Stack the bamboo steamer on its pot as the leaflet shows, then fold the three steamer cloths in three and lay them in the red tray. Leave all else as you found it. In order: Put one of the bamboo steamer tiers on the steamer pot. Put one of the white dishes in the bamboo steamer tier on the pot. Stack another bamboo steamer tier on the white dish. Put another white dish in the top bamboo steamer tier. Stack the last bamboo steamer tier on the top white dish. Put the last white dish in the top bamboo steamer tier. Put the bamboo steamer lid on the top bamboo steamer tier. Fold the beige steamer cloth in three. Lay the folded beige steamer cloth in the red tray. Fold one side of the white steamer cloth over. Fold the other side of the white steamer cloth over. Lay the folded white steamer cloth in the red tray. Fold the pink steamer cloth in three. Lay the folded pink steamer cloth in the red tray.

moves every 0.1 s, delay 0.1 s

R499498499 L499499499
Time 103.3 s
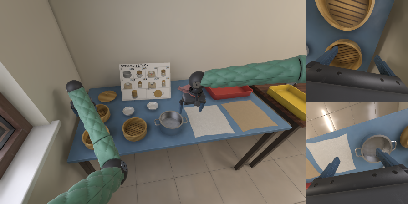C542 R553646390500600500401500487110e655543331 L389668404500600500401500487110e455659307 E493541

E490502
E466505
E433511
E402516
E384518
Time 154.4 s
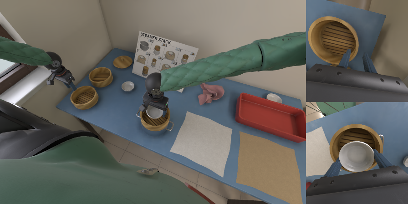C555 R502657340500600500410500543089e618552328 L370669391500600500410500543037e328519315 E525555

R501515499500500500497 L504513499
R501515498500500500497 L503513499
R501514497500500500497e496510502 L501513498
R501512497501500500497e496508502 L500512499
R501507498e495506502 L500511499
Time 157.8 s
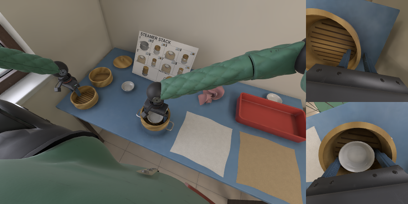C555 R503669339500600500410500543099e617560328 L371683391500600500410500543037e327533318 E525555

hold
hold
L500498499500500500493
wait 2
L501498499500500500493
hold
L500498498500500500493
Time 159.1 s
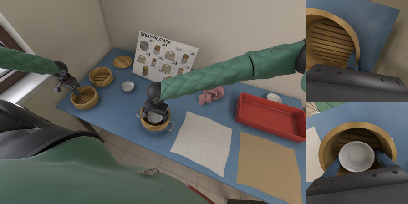C555 R503669339500600500410500543099e617560328 L370684391500600500410500543010e327533318 E525555

L500498499500500500497
hold
hold
hold
R501492497 L501488499
R501485496 L501477498
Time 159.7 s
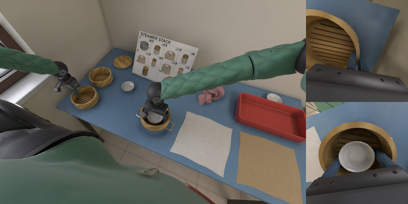C555 R503668339500600500410500543099e617559328 L370683391500600500410500543008e327532318 E525555

R501482497 L501472498
R501481498 L501473497
R500474499e499485501 L501474498
R500468501e499480501 L500474498
R499468504e499481501 L500473498e501498499
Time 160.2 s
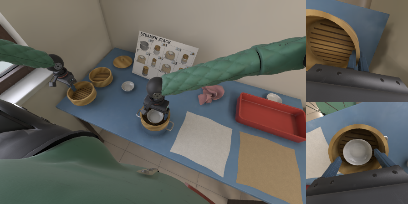C555 R503657339500600500410500543099e619551328 L371670390500600500410500543008e328519315 E525555

R499473510500500500503 L500473498e502490497
R499483524 L500472500
R499494538500500500503 L501474500
R499497547e486501507 L503474500
R499499548500500500503 L506477498
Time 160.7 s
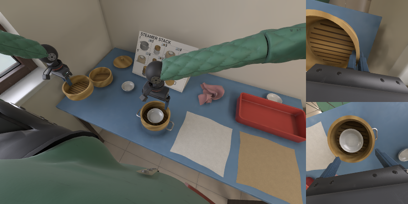C555 R503648350500600500410500543105e618547328 L371657391500600500410500543008e330510312 E525555

R499500547 L508480497
R498501545 L510482495
R492502541 L513484493
R484504536e469510514 L517487490
R476504532 L522492489
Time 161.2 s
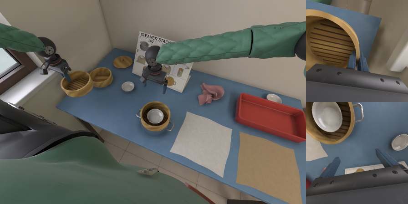C555 R500649375500600499410500543108e611550331 L375649389500600500410500543008e331504309 E525555

R470501528 L525496489
R466502525 L527497490
R464504522e454514513 L529498488
R462506522e450514512 L530498486
R461506524e448518510 L530497487
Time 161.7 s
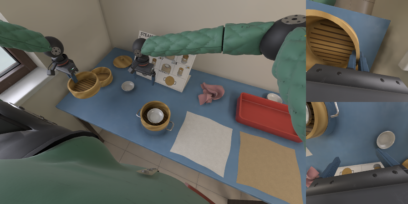C555 R482652392500600499410501543108e587555339 L390646383500600500410500543008e331504311 E525555

R462507524e448520508 L530497487
R465507521e450520506 L529498488
R480503512e467513503 L518498492
R494499503
hold
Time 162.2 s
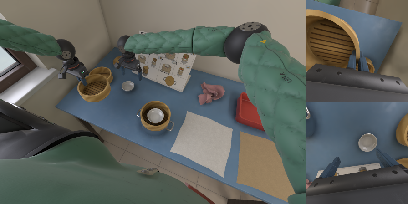C555 R466655402501600499410501543108e571560341 L403646378500600500410500543008e332508313 E525555

hold
hold
R500499499
R499500499
L500499499
